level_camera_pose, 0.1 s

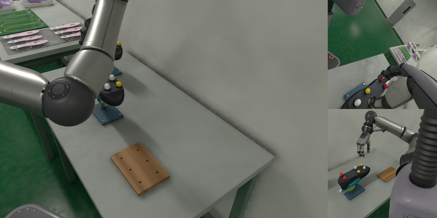R -195 317 678, 0 100 -1, -79 1 61, 40, tips 13 13 105, 20 66 105, 5 66 105, -8 34 55. Base. Camera 619, 1 61 80, 100 -2 0
R451579419500600499421501561040t500500500i500500500m500500500r500500500 B500500500

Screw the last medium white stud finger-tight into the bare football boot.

done
